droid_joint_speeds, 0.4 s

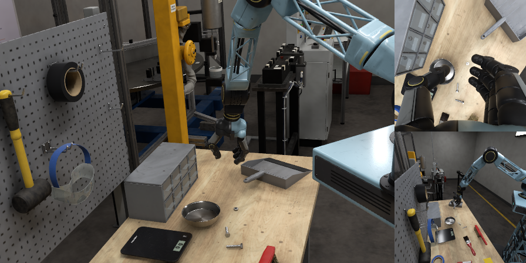R joints -20 57 -15 97 37 12 93, 828 109 1143, 31 -1 -95, -38 -92 -11, 45, tips 0 -35 176, 30 33 179, 0 33 178, -30 33 179. Torso joints 905. Camera -595 848 1883, 85 -37 -37, -43 -90 -8

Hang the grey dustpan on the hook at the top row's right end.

[0.15, 0.25, -0.22, -0.48, 0.12, 0.68, 0.45, 0.71, 0.000, 0.000, 0.000, 0.000, 0.000, 0.000, 0.000, 0.000, 0.000, 0.000, 0.000, 0.000, 0.000]
